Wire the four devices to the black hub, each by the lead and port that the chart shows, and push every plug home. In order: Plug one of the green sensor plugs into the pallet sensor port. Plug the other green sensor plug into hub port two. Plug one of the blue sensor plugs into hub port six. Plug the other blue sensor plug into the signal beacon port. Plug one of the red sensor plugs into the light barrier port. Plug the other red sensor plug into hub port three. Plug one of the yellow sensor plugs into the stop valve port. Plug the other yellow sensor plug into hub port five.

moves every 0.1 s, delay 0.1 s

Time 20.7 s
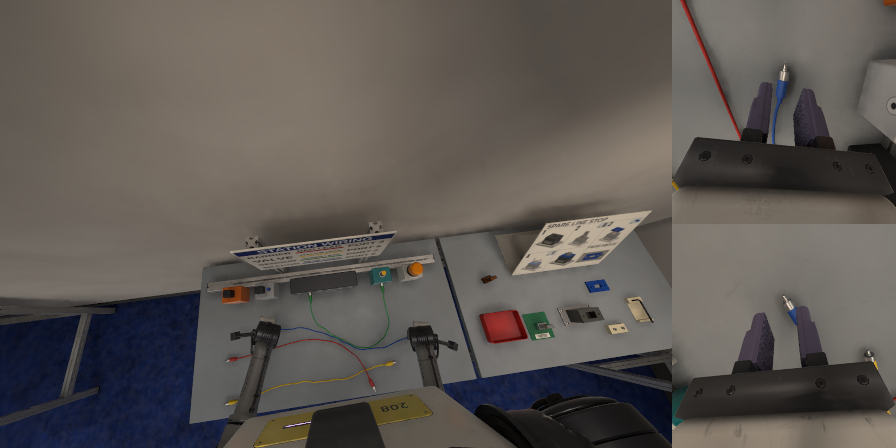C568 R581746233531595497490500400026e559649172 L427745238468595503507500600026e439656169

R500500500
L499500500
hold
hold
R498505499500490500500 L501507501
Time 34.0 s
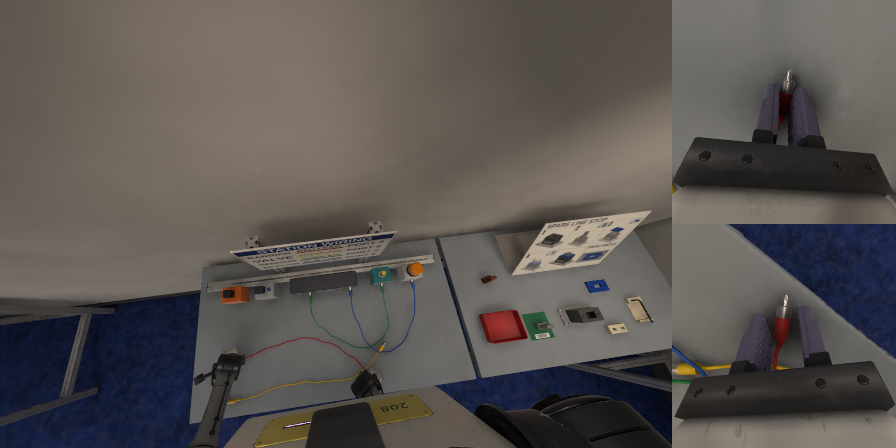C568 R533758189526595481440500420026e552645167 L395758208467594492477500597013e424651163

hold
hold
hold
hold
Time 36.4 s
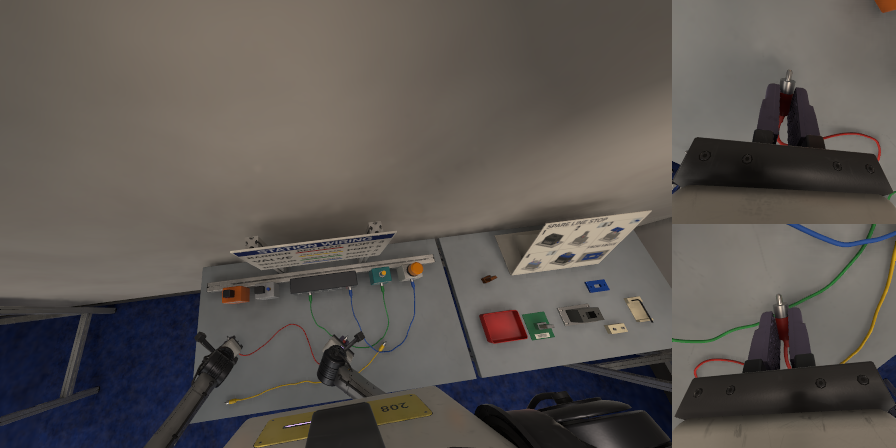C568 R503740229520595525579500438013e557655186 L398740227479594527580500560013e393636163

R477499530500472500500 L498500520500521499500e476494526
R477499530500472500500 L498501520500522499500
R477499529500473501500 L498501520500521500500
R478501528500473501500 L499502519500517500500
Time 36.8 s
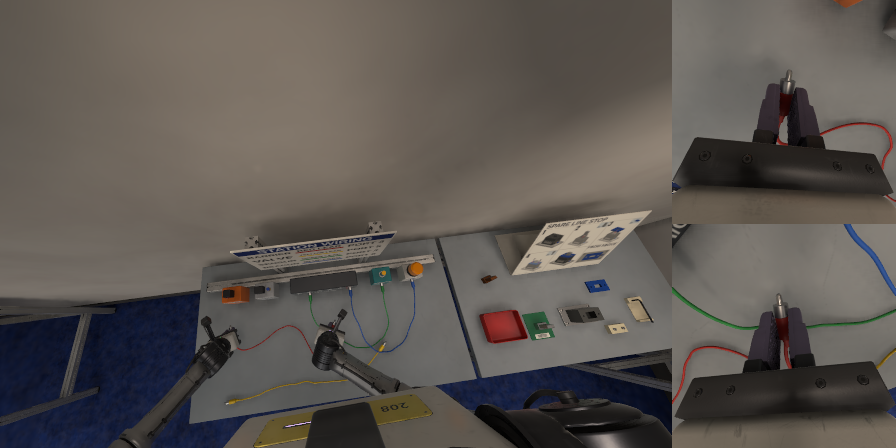C568 R493740241508595531597500475013e556659198 L397740236489594532595500533013e384633173

R480503530500474500500e498505537 L499504521500513500500
R484506532500481500500 L498506524500507500500
R487508532499490500500 L497507525
R491509527499496500500 L498508521
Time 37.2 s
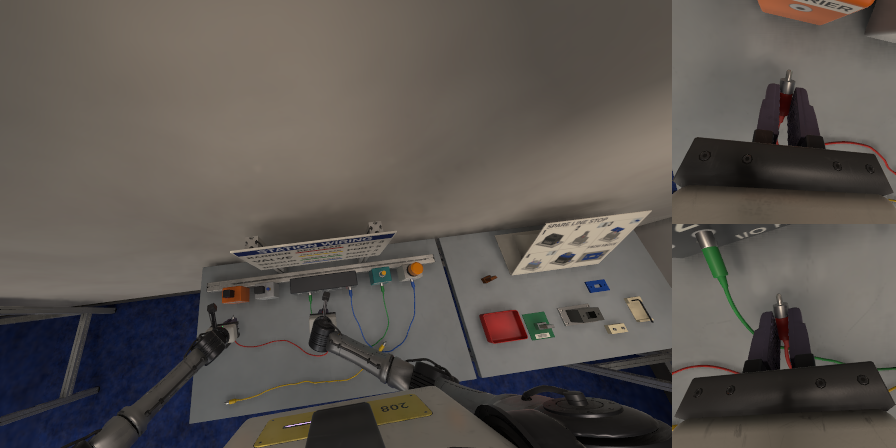C568 R485741254497594533600500510013e555661212 L396742245495594534599500514013e380634183

R495508522 L498507515
R499506513 L499504508
hold
hold
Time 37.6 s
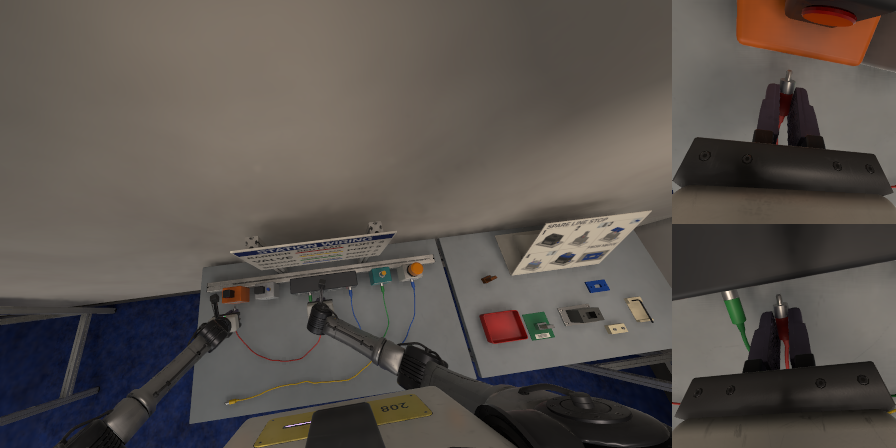C568 R482745263496595532599500513013e550661220 L396745252495594533599500514013e381637188

hold
hold
R499500503 L499500504
R498500507 L499500507
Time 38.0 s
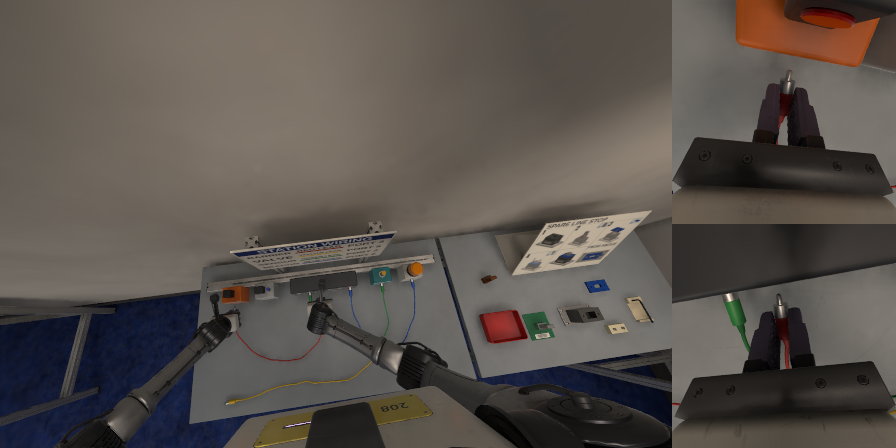C568 R482745263496595532599500513013e550661220 L396745252495594533599500514013e381637189

R498499509 L499499509
R499499507 L499500507
R500500506 L499500506
R499500508501500500500 L499499507
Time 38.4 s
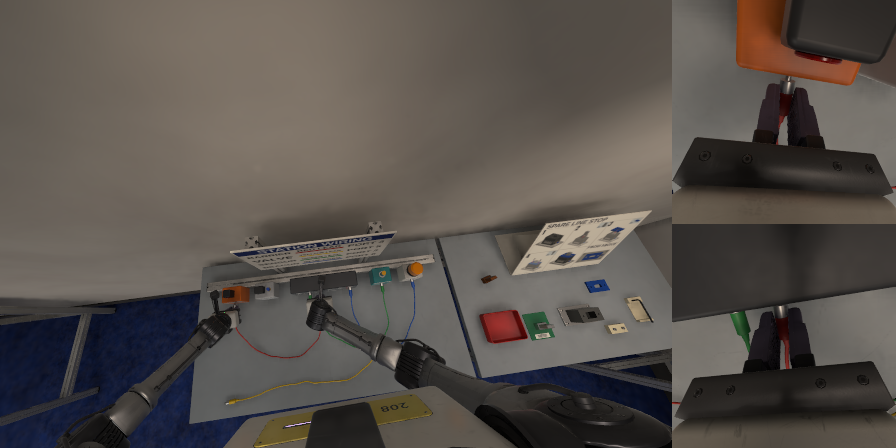C568 R482745266496595532599500513013e549661222 L395745255495594533599500514013e381637191

R498498511502500500500 L498498511501501500500
R498498515502500501500 L498497515502501500500
R497497520503500501500 L497497519503500500500
R497496523 L497496523
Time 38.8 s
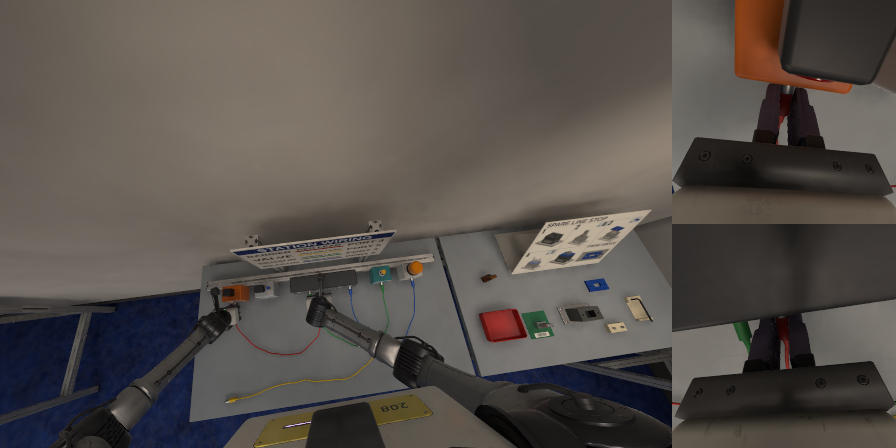C569 R481745268496595532599500513013e548661224 L395745256496594533599500513013e381637193

R497496522 L497496523504500501500
hold
hold
R498497512 L498497512502500500500
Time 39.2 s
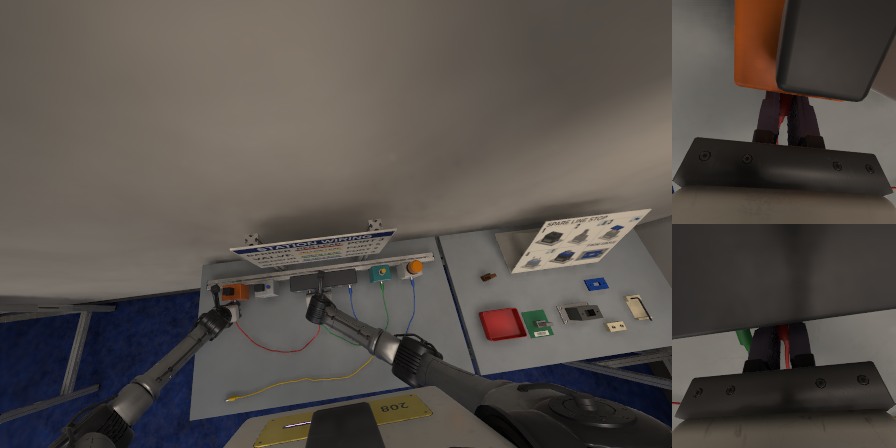C569 R481745269496595532599500513013e547660225 L395745258495594533599501513013e381637195

R499498506501500500500 L499498506501500500500
R499499501e503500500 L500499501501500500500
R500499498500500500500e503500500 L500499498501500500500
R500500497
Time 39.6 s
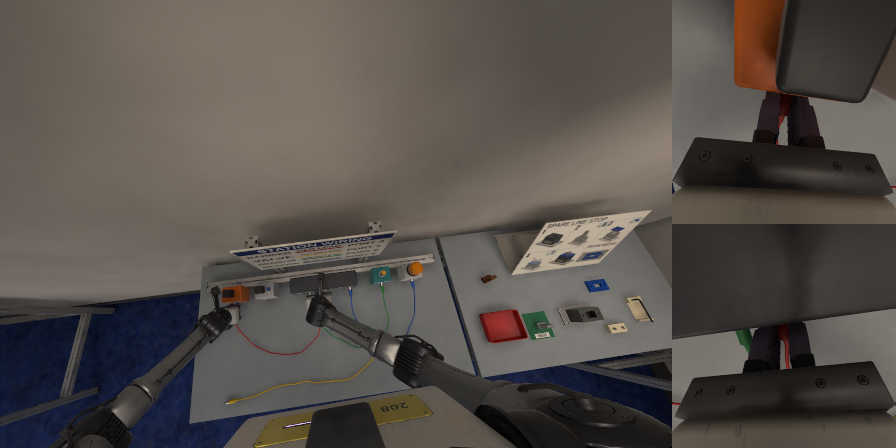C568 R481745269496595532599500514013e548661224 L395745257495594533599501513013e381637193

L500499498
hold
hold
L500500499
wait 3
R500500497499500500513 L500500499500500500513
hold
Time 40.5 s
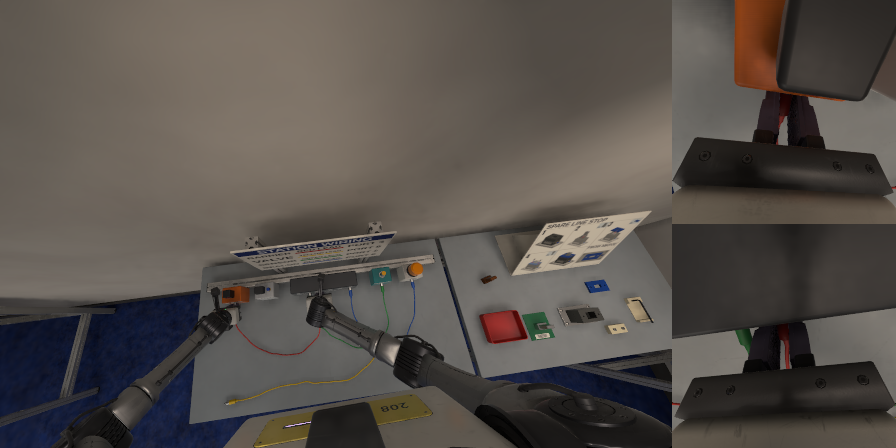C568 R481745269496595532599500513013e548661224 L395745257495594533599500513013e382638193

hold
hold
hold
hold
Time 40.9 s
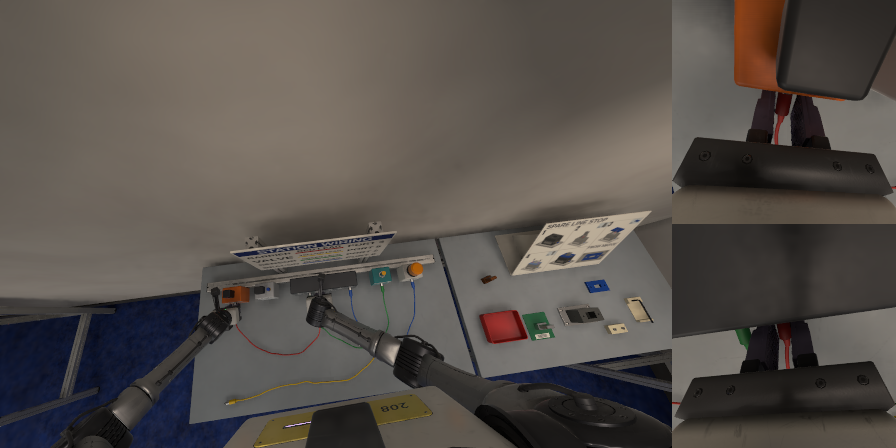C568 R481745268496595532599500513021e548661224 L395745257495594533599500513024e382637193

hold
hold
R501492496 L501489491
R503485491 L502479482500498500500
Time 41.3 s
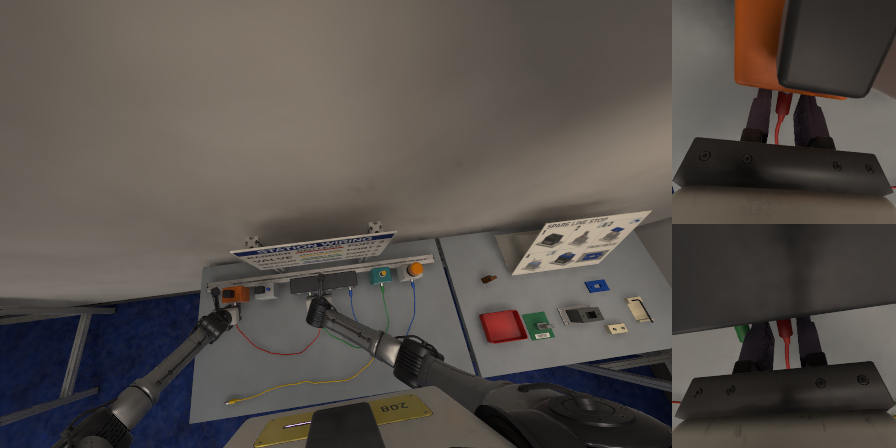C568 R481745268496595531599500513026e548661224 L395745257495594533599500513026e382637193

R508481482500502500500 L502478471499493499500
R515480477500505500500 L503483466500486499500
R527486473500510500500 L503490460500479500500
R535494471500514500500 L503497455500474500500
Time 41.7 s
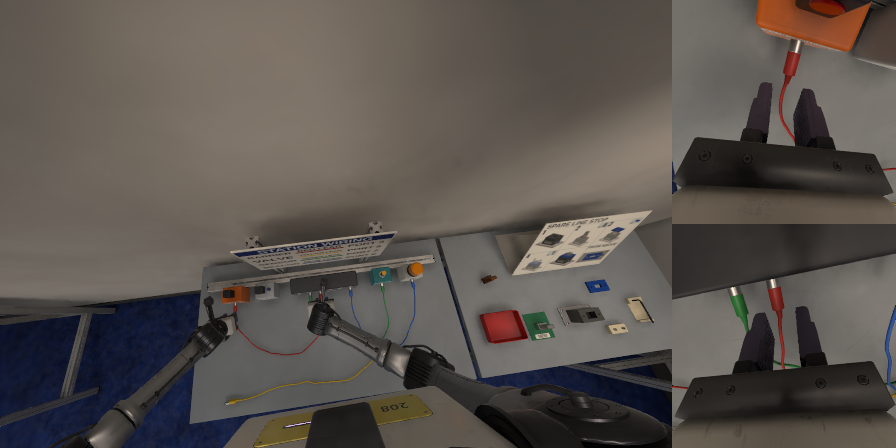C568 R485737262497595531599500510026e555662217 L396737247493594532597500523026e379632182

R540500471500516500500 L502501454500472500500
R541502472500516500500e528494470 L502502454500472501500e525501460
R541502472500516500500e527493472 L501502455500472501500
R541502472500516500500e526491471 L502502455500472500500
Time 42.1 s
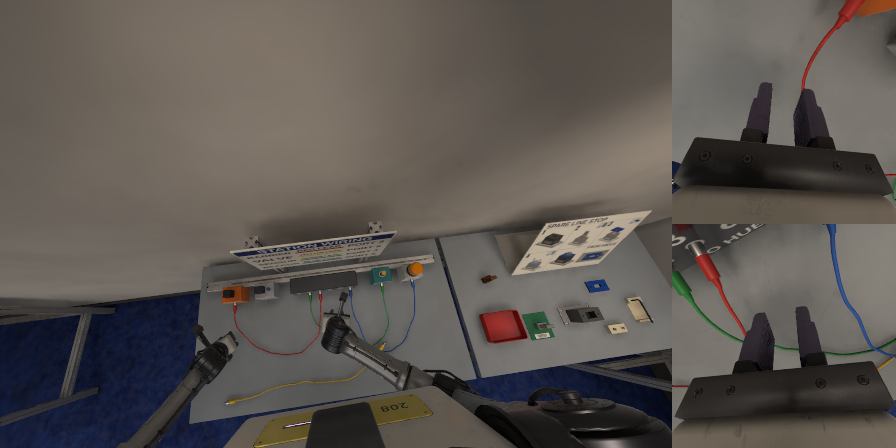C569 R500736250503595531599500489026e567660203 L396736228481594527581500558026e387632164

R540502471500516500500e524489471 L502502453500472500500
R540502472500516499500 L503502453500472501500
R540504472500516499500 L503503454500472501500
R540506472500516500500 L503504454500472500500
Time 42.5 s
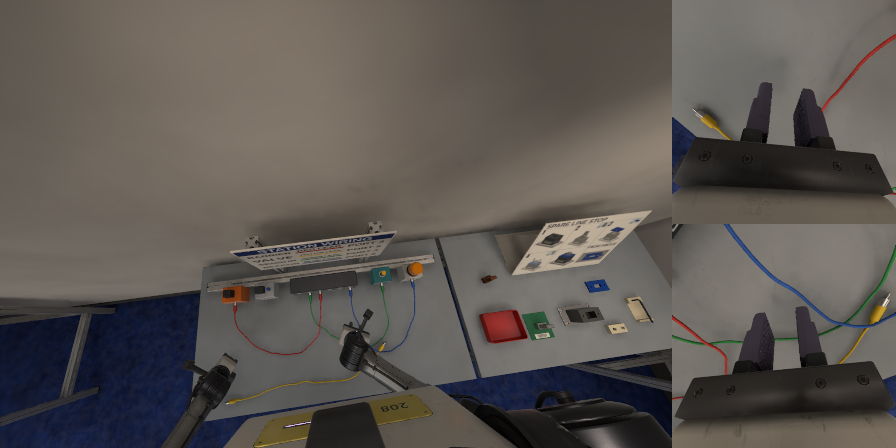C569 R517737238510595529594500466026e577656191 L397737209472594517551500586026e399631149

R540509472500516500500 L502506454500472500500e532497477
R538512474500515500500 L503509455500472501500e532499481
R532514478500514500500 L503512458500473501500
R526513482500512500500 L504515460500473500500
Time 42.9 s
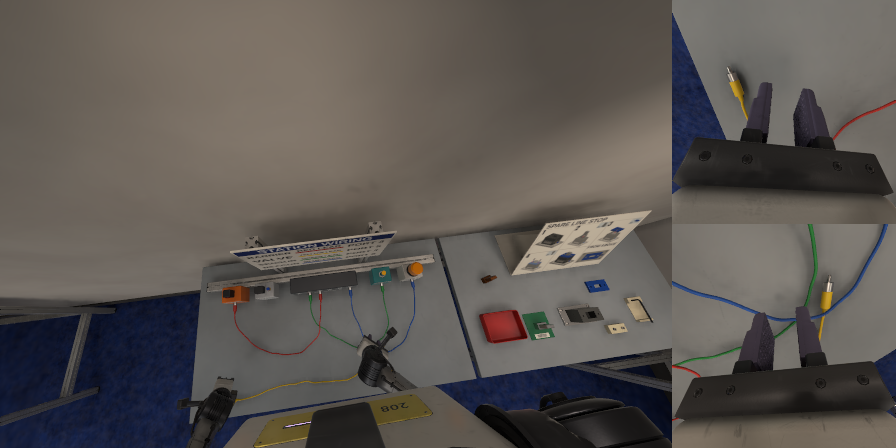C569 R534741227517595526584500446026e584650181 L398739189467594504513500599026e413630139

R519511487500508500500 L502514467500477500500
R513508491500505499500 L502511476500484500500
R506504496500503499500 L501506488500491500500
R501501498 L500502496
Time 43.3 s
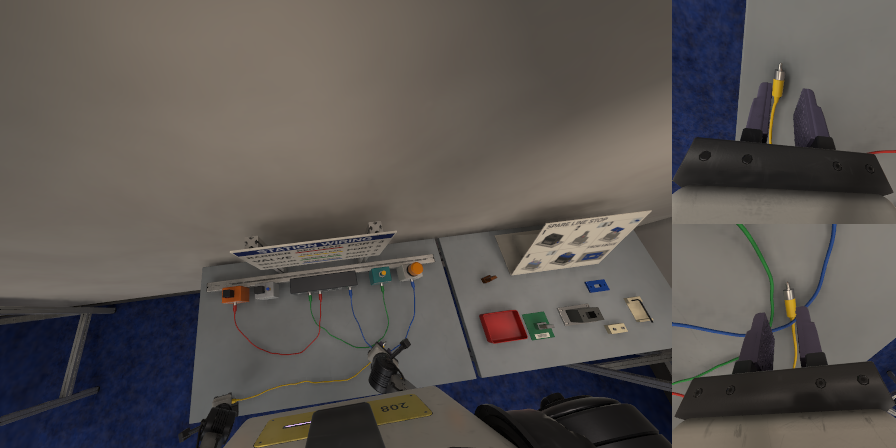C568 R543745221520595524576500435026e586647177 L400745175468594493480500598026e424632136

hold
R500500500
R501501500500501501497e503500503 L500501501
R510505500499508501497e503500502 L500507502
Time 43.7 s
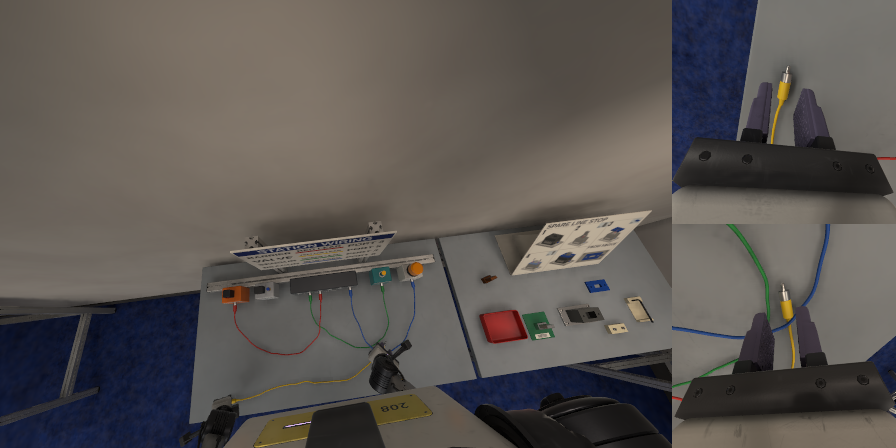C568 R543745220521595523575500434026e586647177 L400745174468594492477500597026e425632136

R522509500499516501500e502499500 L501514503500501500500
R529512500499521501500e502498498 L502517503
R530514499499522502500 L502517501
R524516499499518502497 L501516501
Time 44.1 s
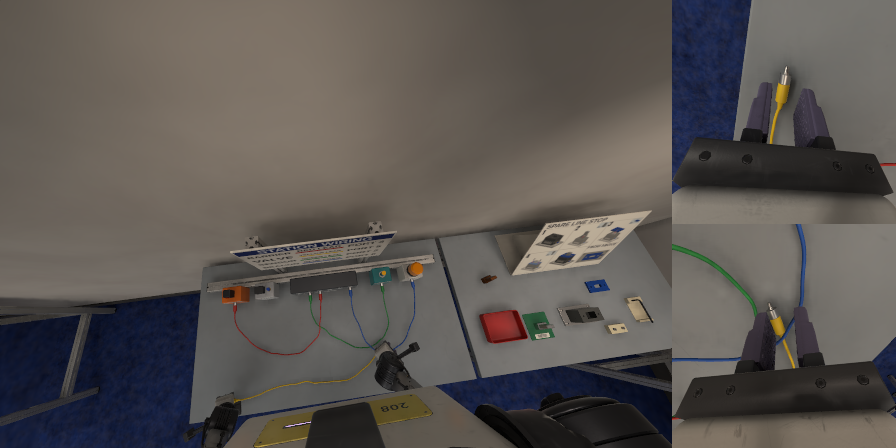C568 R551749220523596518561500421023e587647177 L400750175468594493478500597026e426635140

R515517499499512501500 L501514501
R506517500 L500512500
R501516500500501500480 L499510500500500500474
R500510501500500500500 L500506500
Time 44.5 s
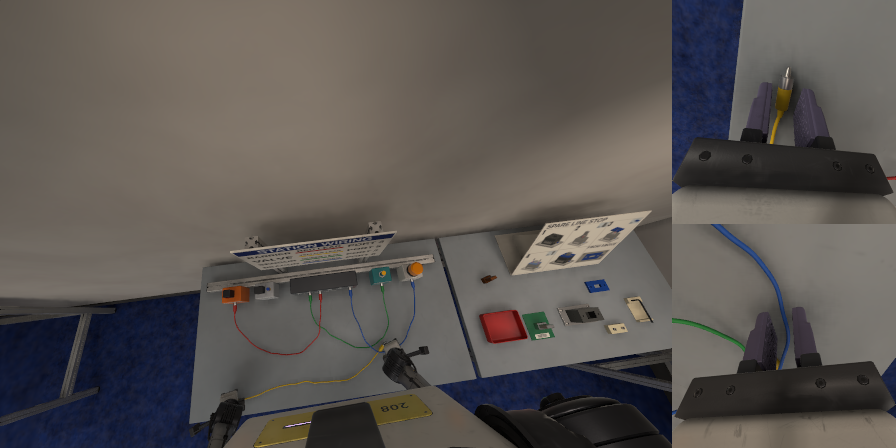C568 R558756220524596512545500411020e585649179 L401756175468594493478500598026e428640144

hold
hold
hold
hold
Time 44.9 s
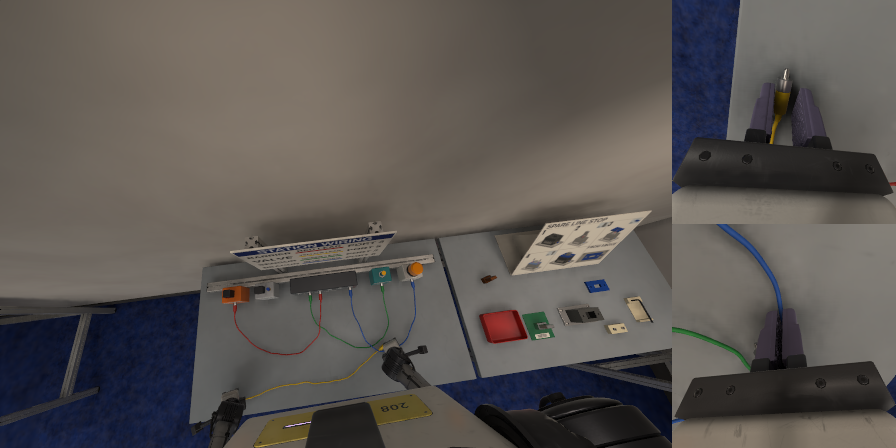C568 R558758220524596512545500411003e584650180 L401758175468594493478500598017e428641145

hold
hold
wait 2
R500495499 L500496500e496497497
R500489498 L499493500e495494494
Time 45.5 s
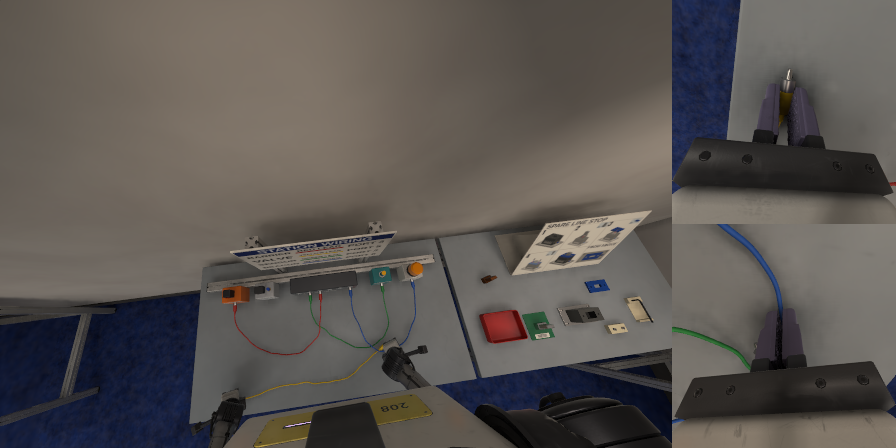C568 R558758220524596512545500411003e584650180 L401758175468594493478500597013e428641145

R500485498 L498491499e496494493
R501485499 L497491499e496494494
R501486500 L491493497e492494496
R500489499 L483495495e487495498
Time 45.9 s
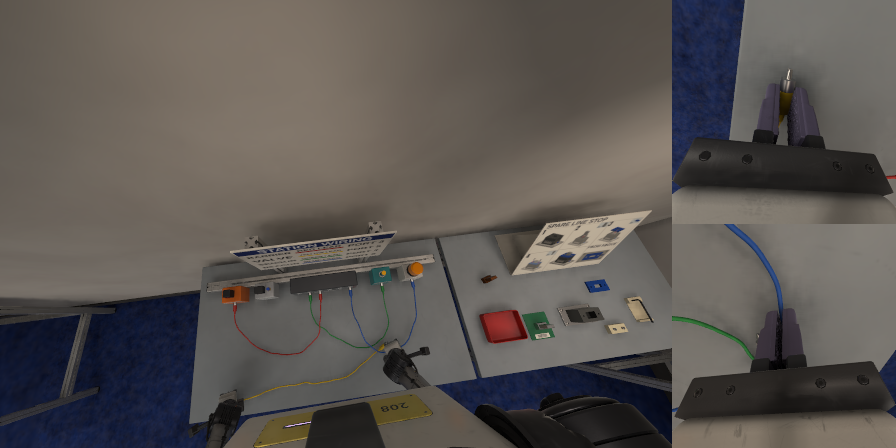C568 R558753220524596512545500411003e587647177 L400754175468594493478500597013e426638143

R499494500 L475497494e483495500
L471498493e480495502
L470499492e479495504
L470499492
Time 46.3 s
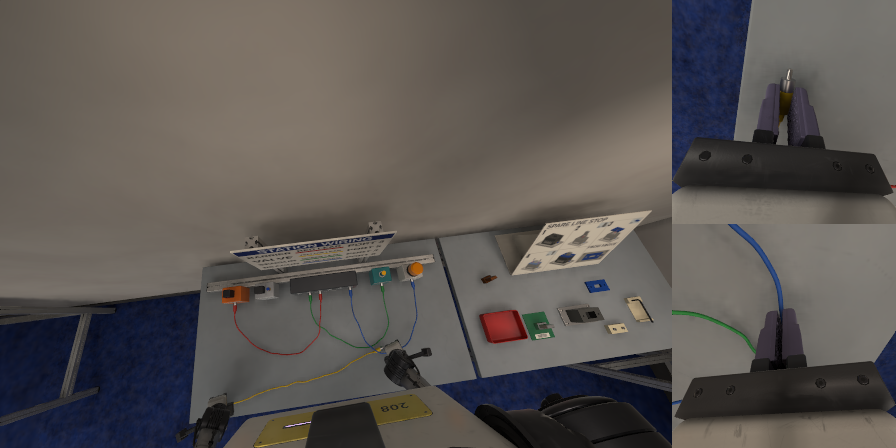C568 R558750219524596512545500411003e588646176 L391753173468594493478500597013e420636143

L470498492
L471498493
L475499493
L482500495
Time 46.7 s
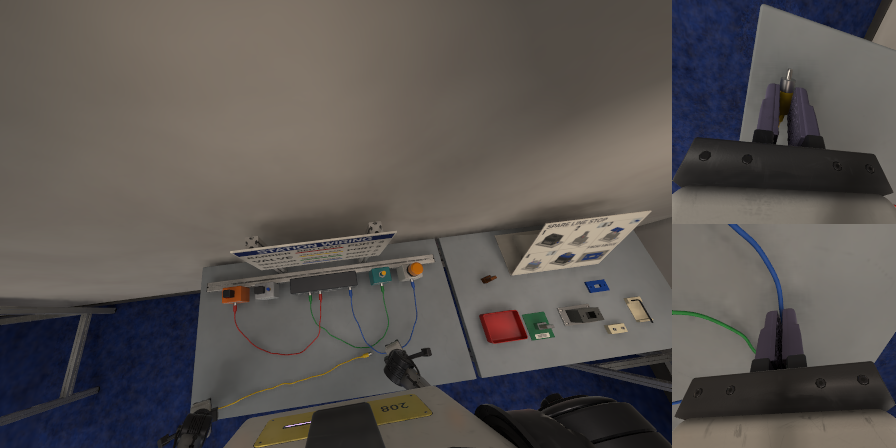C568 R558750219524596512545500411003e588646176 L378753169468594493478500597013e411634145

L490499497
hold
hold
hold
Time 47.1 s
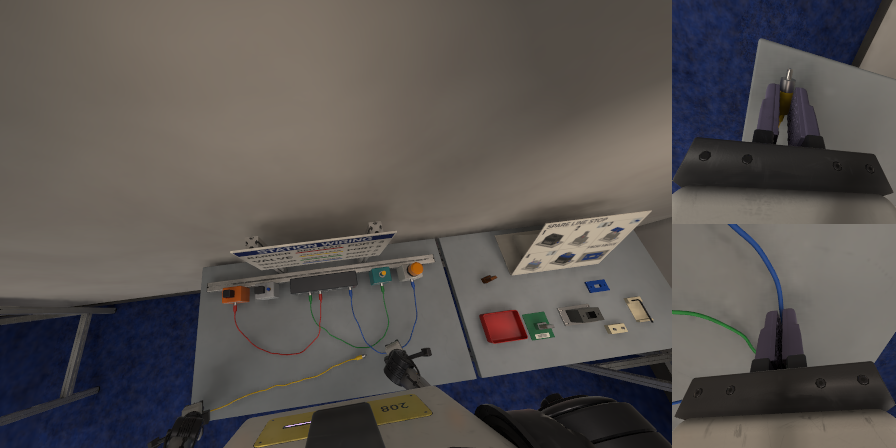C568 R558750219524596512545500411003e588646176 L373752168468594493478500597013e408634146

hold
R501508500
R502516501
R502519503
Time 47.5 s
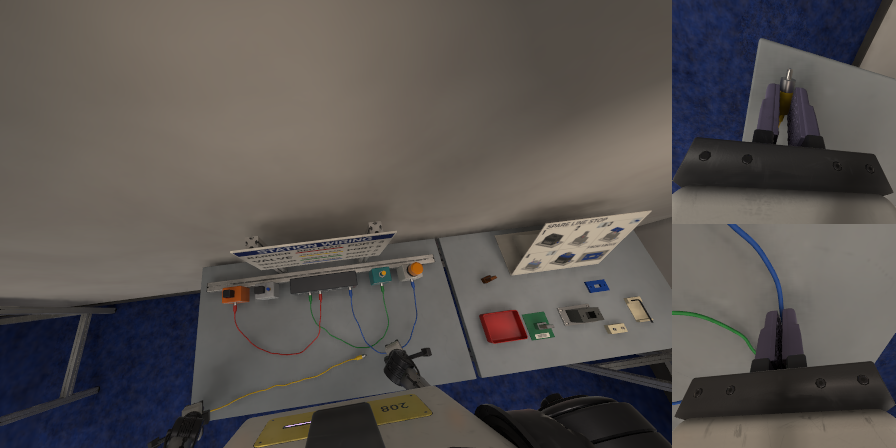C568 R558751219524596512545500411003e587646176 L373752168468594493478500597013e408634146

R501516503500500500523e496508511
R501510501e499505508
hold
hold
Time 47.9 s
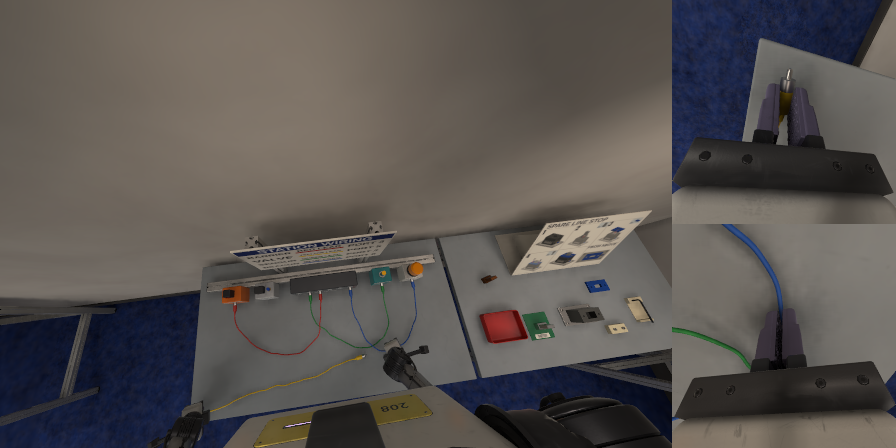C568 R559758220525596513545500411003e585649180 L373752168468594493478500597013e408634145

hold
hold
hold
hold
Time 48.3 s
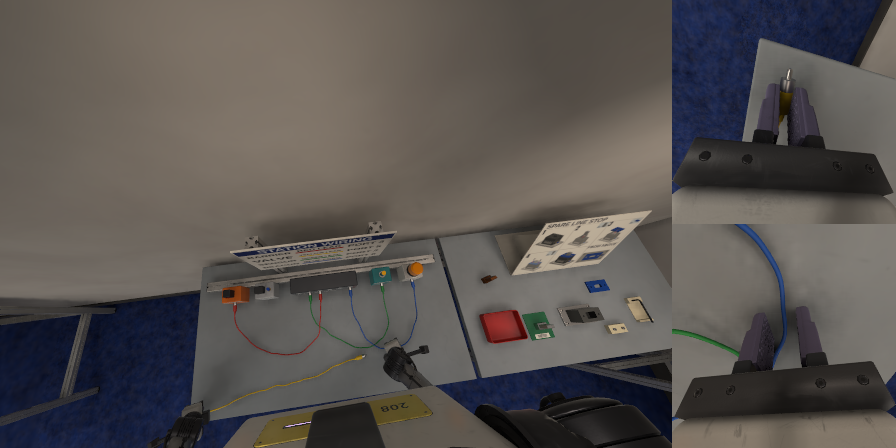C568 R559758220524596512545500411026e585649180 L373752168468594493478500597013e408634145

R500498500
R499487500
R496476499
R480472495500503499500
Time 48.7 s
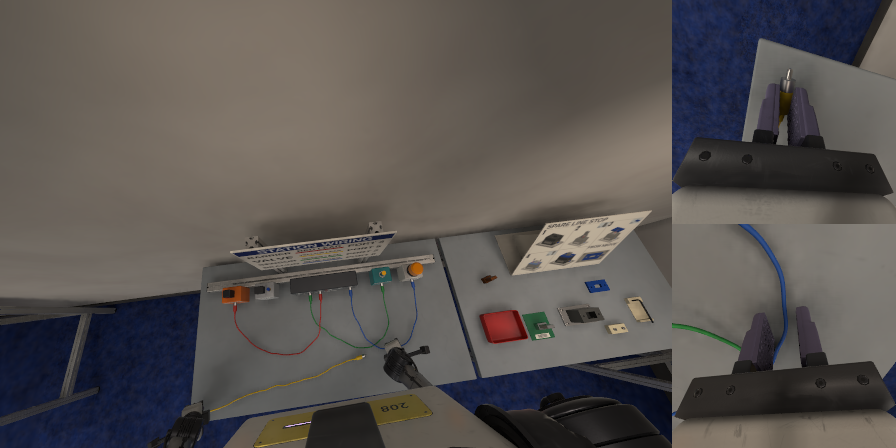C568 R559754220524596512545500411026e586648179 L373752168468594493478500597013e408634145

R462476492501505498500e478497484
R445486489501507498500e461503488
R440494487501508498500e451506492
R441499488501508498500e449506496
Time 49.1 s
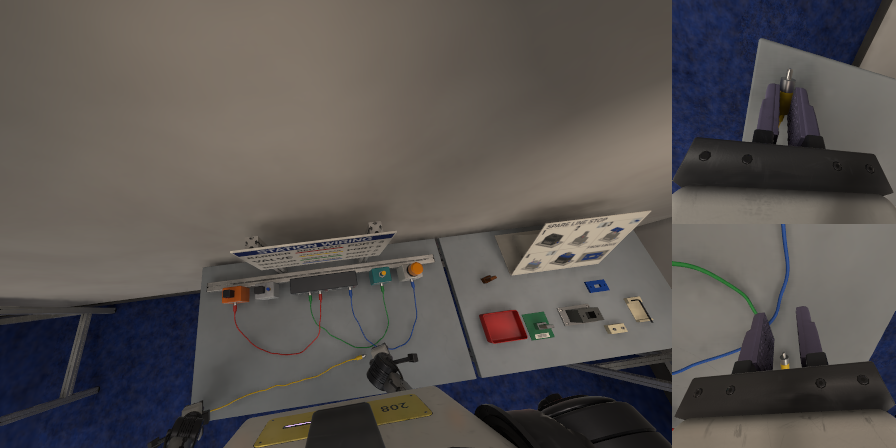C568 R542746216527596511538500407026e579647173 L373752168468594493478500597013e408634146

R448499490501507498500e454504500
R462499493500505499500e467502502
R475499495500503499500
R490500497
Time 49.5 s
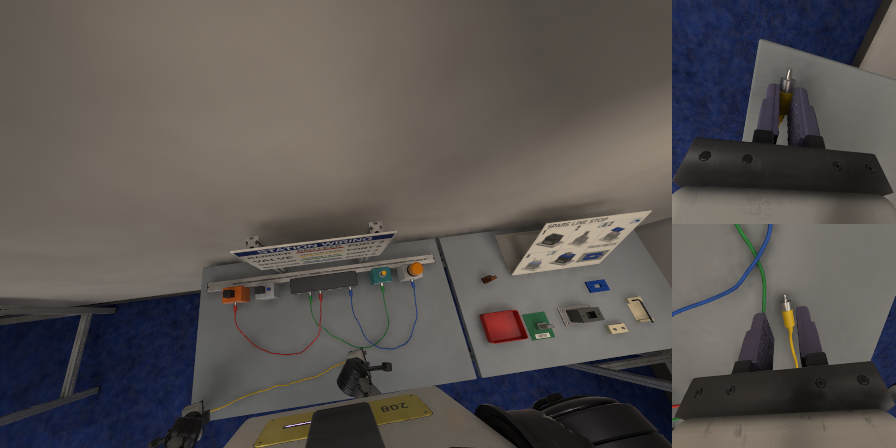C568 R523746212530595509530500404026e560649172 L373752168468594493478500597013e408634146

hold
hold
hold
hold
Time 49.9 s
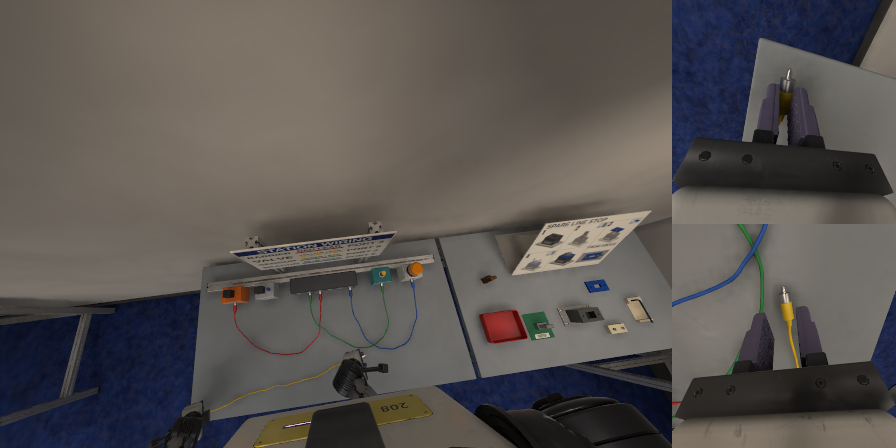C568 R521746212531595509529500404026e557649172 L373752168468594493478500597013e408634146

R500500500
R500505500
R500515499
R500521499
